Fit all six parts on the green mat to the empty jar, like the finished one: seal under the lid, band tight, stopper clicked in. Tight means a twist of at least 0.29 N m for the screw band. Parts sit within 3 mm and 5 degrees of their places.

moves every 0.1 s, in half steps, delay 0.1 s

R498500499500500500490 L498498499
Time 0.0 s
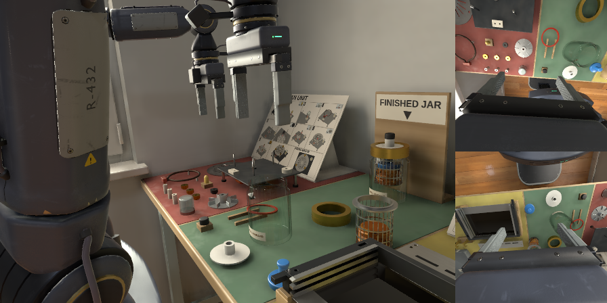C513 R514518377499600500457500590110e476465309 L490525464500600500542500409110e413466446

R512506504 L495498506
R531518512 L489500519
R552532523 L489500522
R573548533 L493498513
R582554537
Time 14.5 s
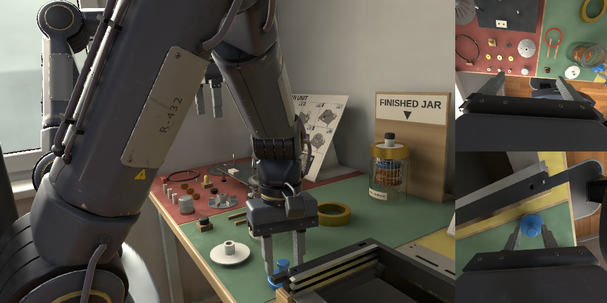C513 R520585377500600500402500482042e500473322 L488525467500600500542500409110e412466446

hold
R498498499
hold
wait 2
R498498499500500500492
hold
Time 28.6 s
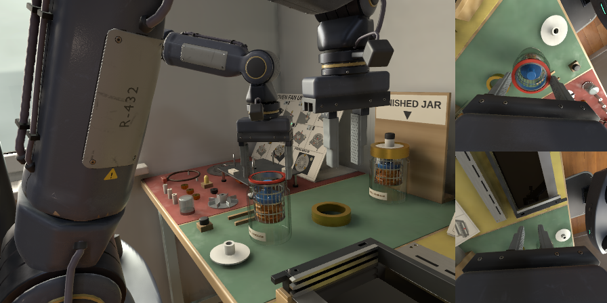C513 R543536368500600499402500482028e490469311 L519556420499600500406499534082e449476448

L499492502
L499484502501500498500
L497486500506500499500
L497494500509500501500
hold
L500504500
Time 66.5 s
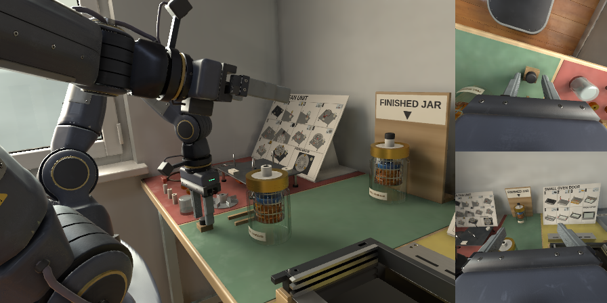C513 R515508379584527547549500413110e448476276 L480587436500600500442500582044e429474460

hold
L500498500500500500469
hold
hold
hold
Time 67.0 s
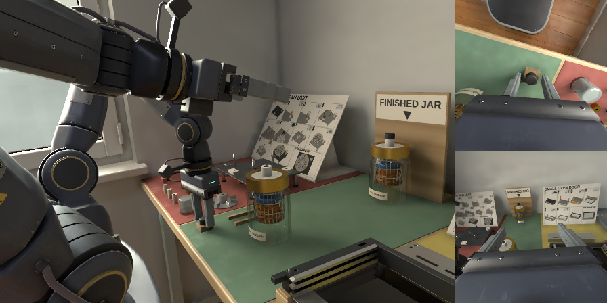C513 R515508379584527548549500413110e448476276 L480587436500600500442500582044e429474460

hold
hold
hold
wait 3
L498476499
L502450497
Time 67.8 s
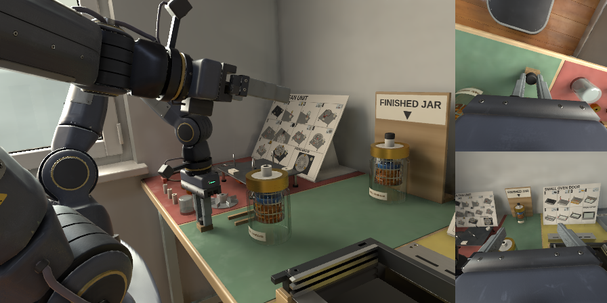C513 R515508379584527548549500413110e448476276 L480587436500600500442500582022e429474460

L519428491
L533418485
R498500499 L545412478
L549408474
L552410473
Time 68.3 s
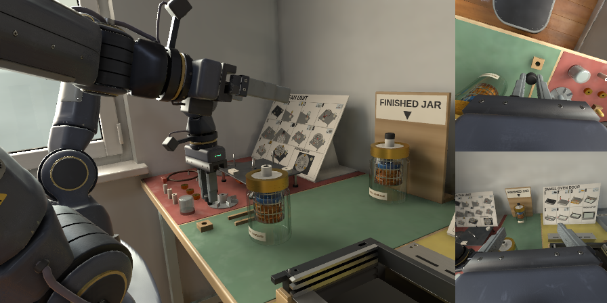C513 R515508379584527547549500413110e448476276 L487569433500600500442500582022e423471455

L553410474
L556412477
L562412476
L572426473
L578444470
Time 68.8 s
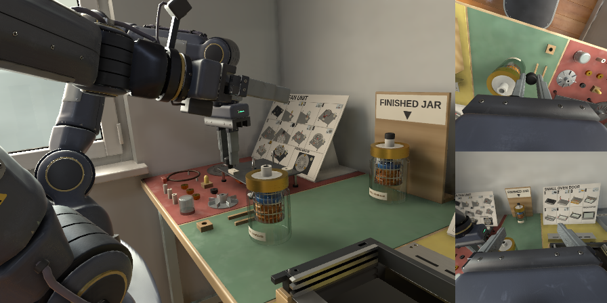C513 R515508379584527547549500413110e448476276 L503543426500600500443500582022e433472453

L573476471
L562498476
L539518484
L517526493
L504520498
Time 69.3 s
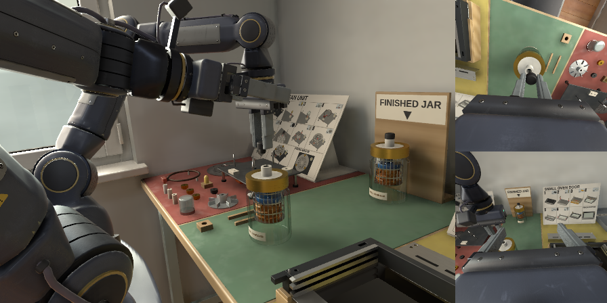C513 R515508379584527547549500413110e448476276 L519541421499600500442499582022e447477452

L499510502
hold
hold
hold
L498500499
L498504499
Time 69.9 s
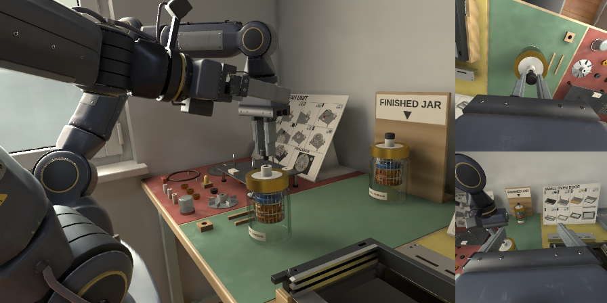C513 R515508379584527548549500413110e448476276 L519543421500600500442500582022e448477452

L500508500
L500510500
L498508499
L497510500
L497510500
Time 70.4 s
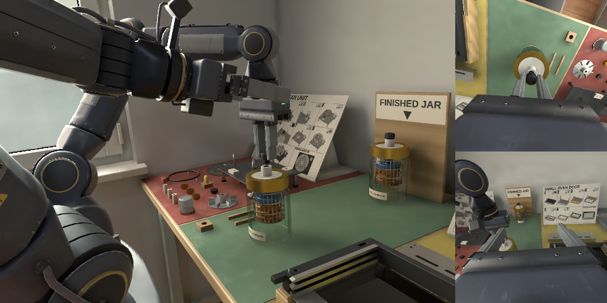C513 R515508379584527548549500413110e448476276 L519545421500600500442500582022e448477452

L497510500
L497508500
L499510502
L500510503
L500510503
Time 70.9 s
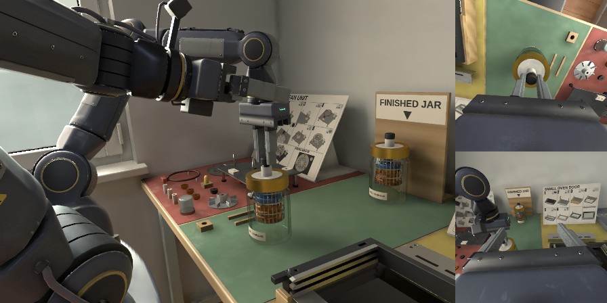C513 R515508379584527548549500413110e448476276 L519548421499600500442500582022e449478452

L499506502
hold
hold
hold
L497498500500500500500
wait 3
L500498500500500500514
hold
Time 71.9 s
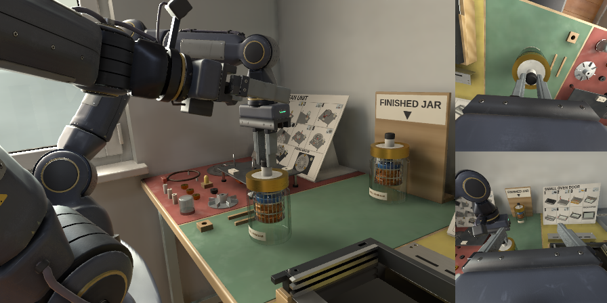C513 R515508379584527548549500413110e448476276 L519549421499600499442500582022e449478453

hold
hold
hold
hold
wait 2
L497480500501500498500
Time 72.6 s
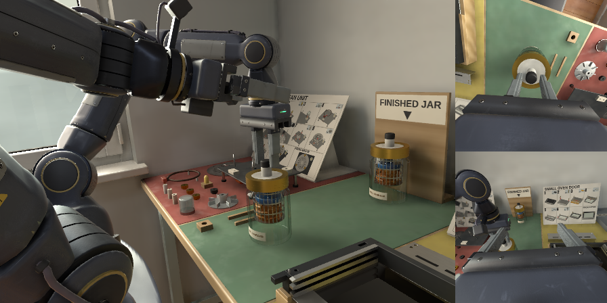C513 R515508379584527548549500413110e448476276 L519549421499600499442500582036e449478453

L493460503
L480442510
L462436522
L447446533
L440464538
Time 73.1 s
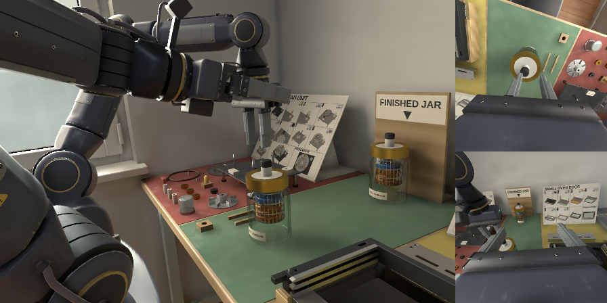C513 R515508379584527548549500413110e448476276 L513536425500600500442500582036e439474453

L448476534
L462484525
L481492513
L491496506
hold
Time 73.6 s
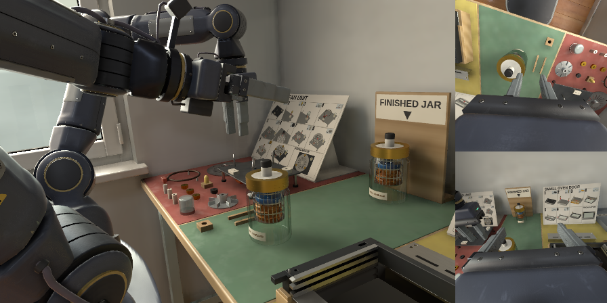C513 R515508379584527548549500413110e448476276 L505533431500600500443500582036e430471453

hold
hold
hold
hold
hold
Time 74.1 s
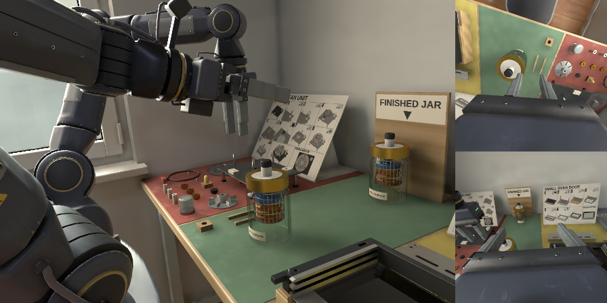C513 R515508379584527548549500413110e448476276 L505533431500600500442500582036e430471453

hold
hold
hold
hold
hold
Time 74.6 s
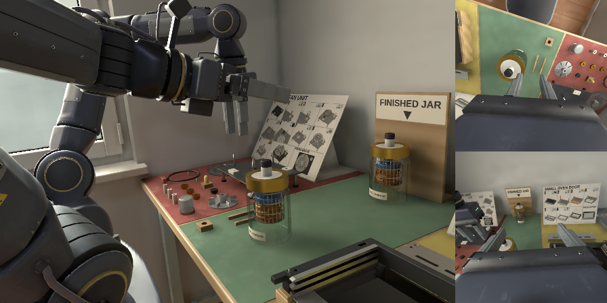C513 R515508379584527548549500413110e448476276 L505533431500600500442500582036e430471453

done
